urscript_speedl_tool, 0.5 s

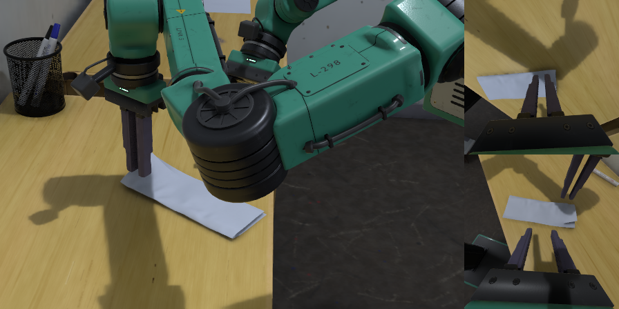R 3 516 895, -38 71 -60, -85 0 53, 40. L -117 521 824, 0 100 0, -80 0 60, 12. Camera 572, 2 52 86, 100 -3 0

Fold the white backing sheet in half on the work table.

speedl(in_tool([0.001, 0.000, 0.001, 0.00, 0.00, 0.00]), a=5) # right
rq_move(128) # right
speedl(in_tool([0.002, 0.019, 0.064, 0.00, 0.00, 0.00]), a=5) # left
rq_move(217) # left
